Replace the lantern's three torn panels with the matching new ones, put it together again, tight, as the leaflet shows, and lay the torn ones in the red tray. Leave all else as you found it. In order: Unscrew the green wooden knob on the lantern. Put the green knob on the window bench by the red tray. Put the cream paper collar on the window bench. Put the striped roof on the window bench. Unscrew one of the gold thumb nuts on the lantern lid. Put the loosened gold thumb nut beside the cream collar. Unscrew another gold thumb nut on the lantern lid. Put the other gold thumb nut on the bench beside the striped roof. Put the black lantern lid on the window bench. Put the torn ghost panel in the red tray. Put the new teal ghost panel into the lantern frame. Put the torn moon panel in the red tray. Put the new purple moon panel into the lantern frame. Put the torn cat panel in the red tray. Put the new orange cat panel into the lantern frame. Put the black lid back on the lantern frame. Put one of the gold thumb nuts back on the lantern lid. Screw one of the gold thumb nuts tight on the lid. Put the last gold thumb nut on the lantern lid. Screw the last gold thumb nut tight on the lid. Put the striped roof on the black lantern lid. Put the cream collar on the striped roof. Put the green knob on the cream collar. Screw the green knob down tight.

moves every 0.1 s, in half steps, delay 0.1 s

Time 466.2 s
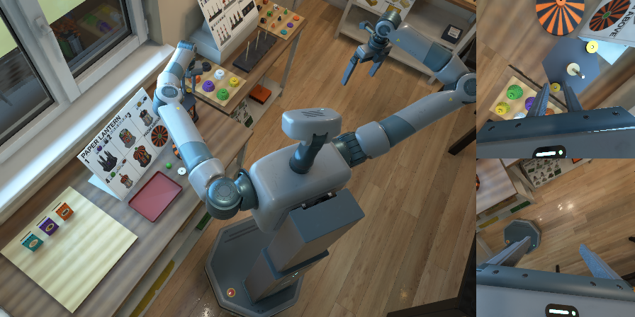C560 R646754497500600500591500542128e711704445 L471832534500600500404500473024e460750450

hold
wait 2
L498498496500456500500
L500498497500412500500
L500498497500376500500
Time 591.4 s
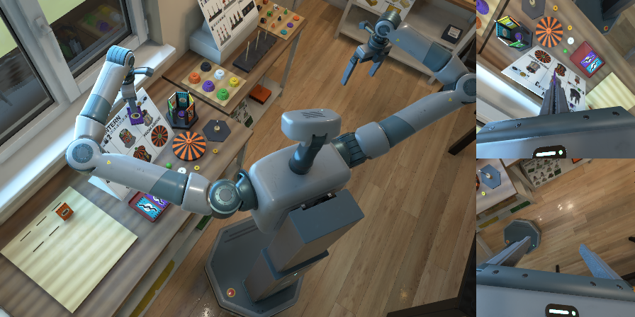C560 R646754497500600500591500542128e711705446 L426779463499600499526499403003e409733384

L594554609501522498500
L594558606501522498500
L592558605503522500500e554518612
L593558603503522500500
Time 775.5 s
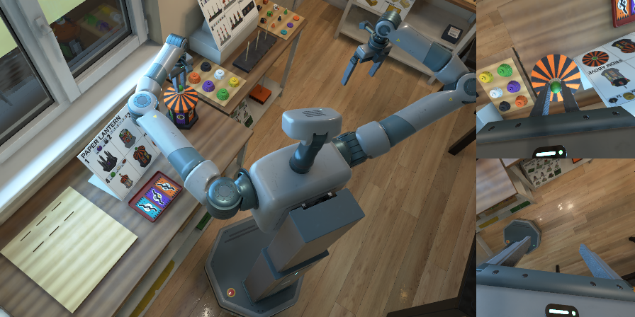C560 R646754497500600500591500542128e711705446 L462813520500600500425500434027e441745437

L498498499500632500500
L498498499500596500500
L498498499500554500500
L500498497500522500500
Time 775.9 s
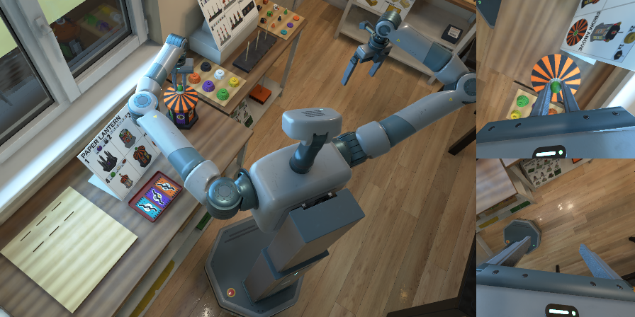C560 R646754497500600500591500542128e711705446 L462813520500600500400500500027e441746437

hold
hold
hold
L500498497500500500514
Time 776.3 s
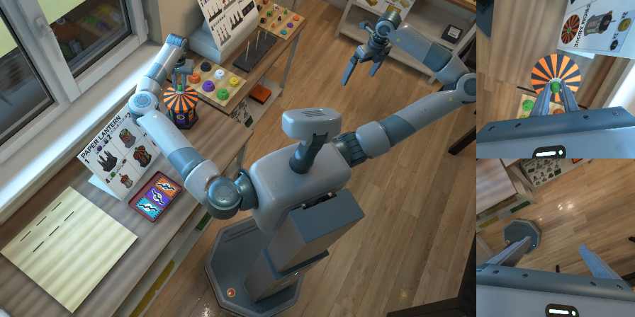C560 R646754497500600500591500542128e711705446 L462813520500600500400500509027e441746437

L500498497500500500511
hold
hold
L500498497500476500500
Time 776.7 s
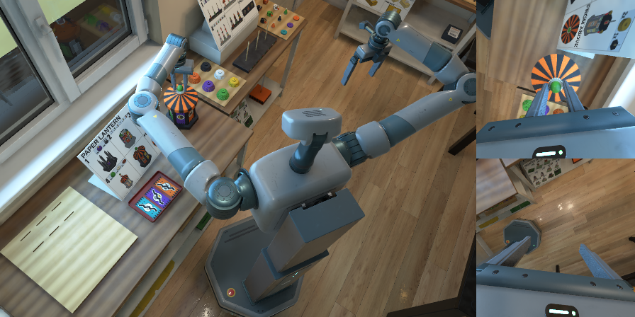C560 R646754497500600500591500542128e711705446 L462813520500600500400500509038e441746438

L497498497500434500500
L497498497502396501500
L498498496502372501500
L500498497500364500500
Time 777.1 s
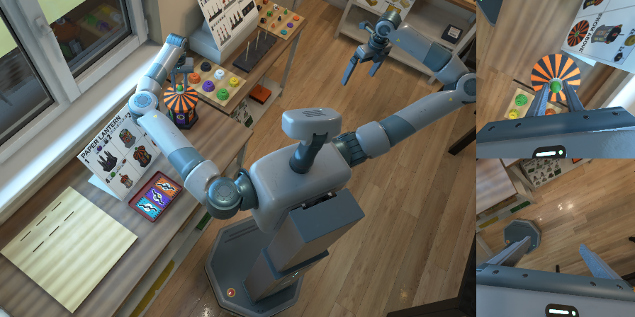C560 R646754497500600500591500542128e711705446 L462813521500600500402500482038e441746438

L500498497501360498500
L500498497501358498500
L500498497500358500500
L500498497500358500500e506494502
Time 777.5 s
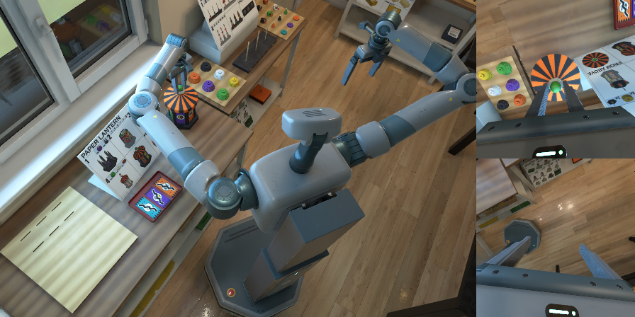C560 R646754497500600500591500542128e711705446 L462813520500600500442500419038e441746437

L500498497500360500500
L498498499500360500500
L498498496500360500500
L497498497500358500500
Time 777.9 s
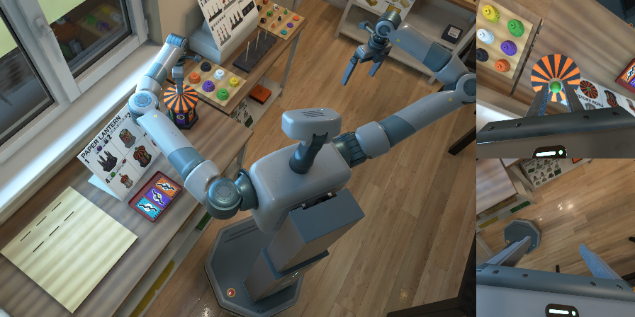C560 R646754497500600500591500542128e711705446 L462813520500600500517500401038e441745438

L498498496502358501500
L498498496502358501500
L500498497502360501500
L500498497500360500500
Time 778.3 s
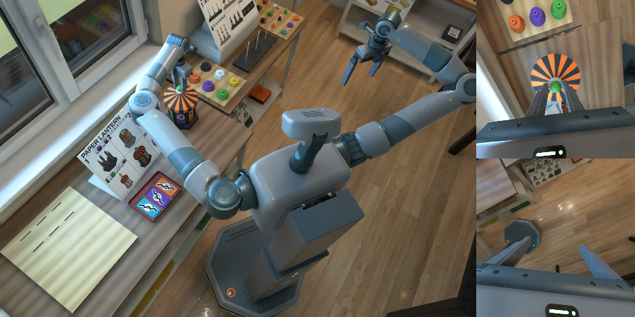C560 R646754497500600500591500542128e711705446 L462813520499600499582500442038e441745438

L500498497500360500500
L500498497500358500500
L500498497500358500500
L500498497500358500500
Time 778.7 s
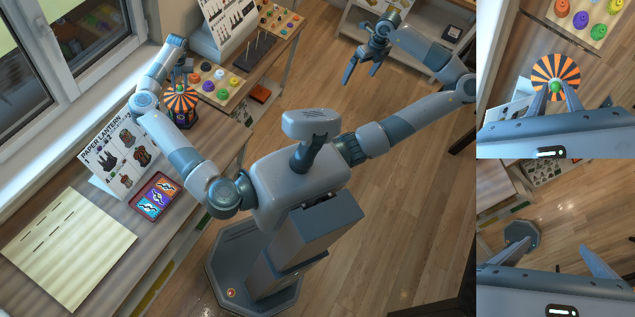C560 R646754497500600500591500542128e711705446 L462813521500600499599500517038e441745438

L501498496502360501500
L501498496502382501500
L498498496502424501500
hold
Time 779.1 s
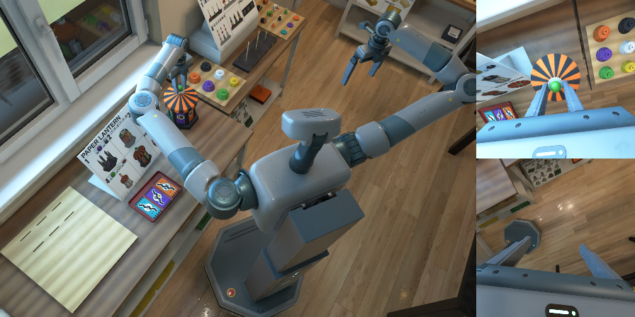C560 R646754497500600500591500542128e711705446 L462813521500600499560500580038e441745438

hold
L500498497
hold
L500498497500500500462
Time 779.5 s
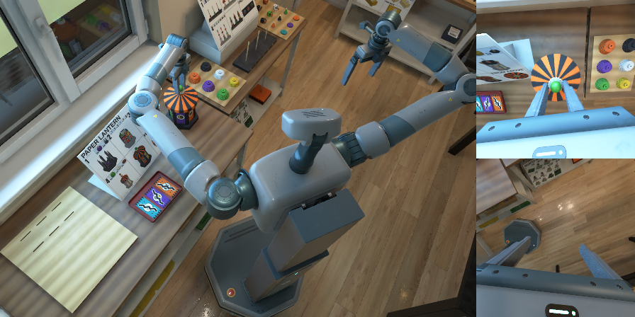C560 R646754497500600500591500542128e711705446 L462813521500600500546500589038e441745437

hold
hold
hold
L500498497500524500500
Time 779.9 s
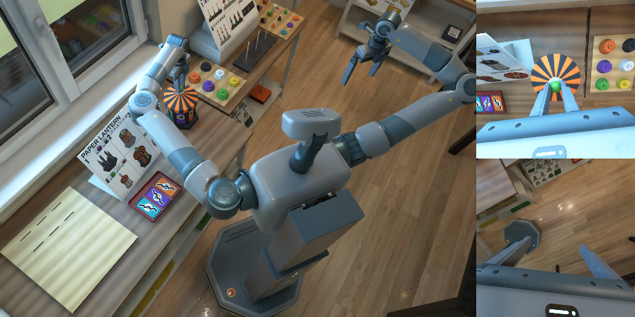C560 R646754497500600500591500542128e711705446 L462813521500600500546500589027e441745438

L500498497500566500500
L500498497500604500500
L500498497498628499500
L500498497498638499500
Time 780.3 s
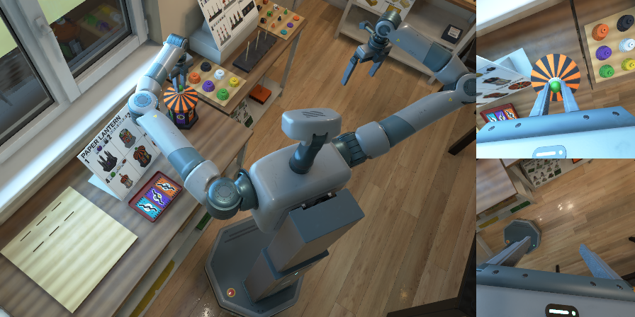C560 R646754497500600500591500542128e711705446 L462813521500600500575500567027e441745437

L500500497498640499500
L500500497500642500500
L500500497501642498500
L500500497501642498500
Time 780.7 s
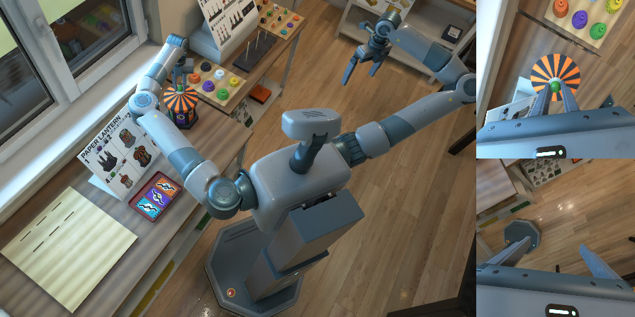C560 R646754497500600500591500542128e711705446 L462813520500600499600500495027e441745438

L500500497500642500500
L500500497500642500500
L500500497500642500500
L500500497500640500500
